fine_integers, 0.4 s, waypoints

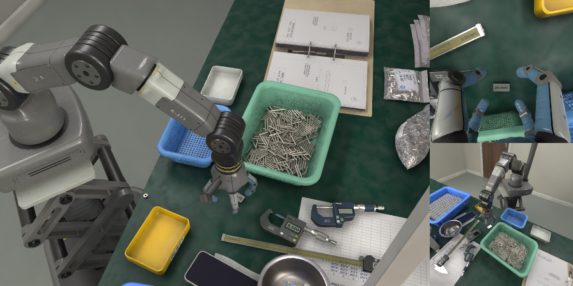R 361 -352 51, 1 0 -100, 32 95 0, 68, tips 0 -40 123, 40 0 123, 0 42 124, -40 0 123. Camera 149 -791 863, 24 58 -78, 88 -47 -7
36146,-35242,5135,5049,30950,-16,6841,0,-3955,12312,3952,0,12328,0,4226,12376,-3953,0,12328

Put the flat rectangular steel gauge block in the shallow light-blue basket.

35893,-35257,4720,5057,30974,-5,6601,0,-3966,12309,3973,0,12323,0,4018,12278,-3974,0,12323
